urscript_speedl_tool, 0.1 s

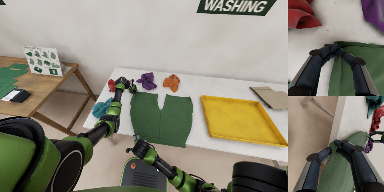R -59 773 210, -25 67 70, -21 -74 64, 0, tips 0 -6 145, 12 3 146, -12 5 147. L -101 765 647, 6 93 37, 99 0 -14, 0, tips 0 7 146, 12 -3 147, -12 -5 146. Base. Head 8 52. Camera 790, 0 79 61, 100 0 0

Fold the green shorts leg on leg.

speedl(in_tool([-0.006, 0.049, -0.047, 0.02, -0.07, 0.53]), a=5) # right
rq_move(255) # right
set_thumb([0.000, 0.000, 0.000]) # right
set_index([0.000, 0.000, 0.000]) # right
set_middle([0.000, 0.000, 0.000]) # right
speedl(in_tool([0.040, 0.011, -0.094, 0.00, 0.00, 0.00]), a=5) # left
rq_move(255) # left
set_thumb([0.000, 0.060, 0.050]) # left
set_index([0.000, -0.040, 0.040]) # left
set_middle([0.000, -0.040, 0.040]) # left
set_base([0.000, 0.000, 0.00])
set_head([0.00, 0.00])
